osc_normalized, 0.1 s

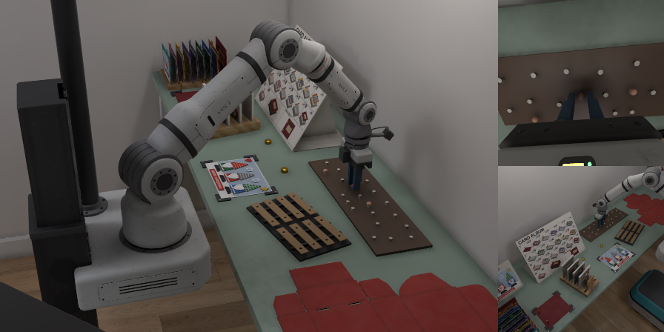R 648 213 28, 1 1 -100, 0 -100 -1, 23. Base. Camera -108 -1360 1035, 24 84 -48, 96 -28 0

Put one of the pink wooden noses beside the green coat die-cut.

[0.000, 0.000, 0.000, 0.000, 0.000, 0.000, 0.58, 0.000, 0.000, 0.000]
